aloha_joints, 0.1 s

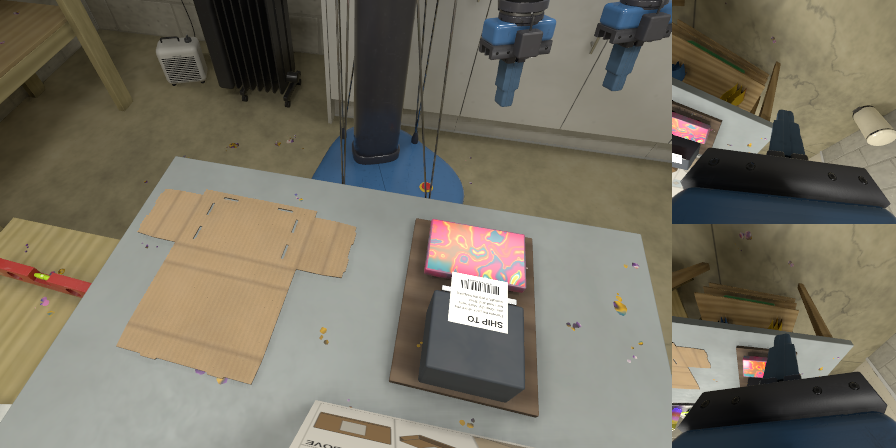R joints -44 13 93 -10 -94 41, 449 83 936, 26 0 -97, -1 100 0, 0. L joints 12 -6 115 3 -95 -10, 444 281 939, 26 1 -97, -2 100 0, 0. Torso joints 785. Base. Camera 990 -265 1385, -58 5 -81, 13 99 -3
[0.205, -0.099, 2.010, 0.045, -1.655, -0.179, 0.00, -0.767, 0.219, 1.623, -0.182, -1.648, 0.722, 0.00, 0.785, 0.000, 0.000, 0.000]

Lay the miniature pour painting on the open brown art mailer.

[0.204, -0.098, 2.008, 0.044, -1.655, -0.178, 0.00, -0.764, 0.220, 1.621, -0.180, -1.647, 0.720, 0.00, 0.785, 0.001, 0.000, -0.002]
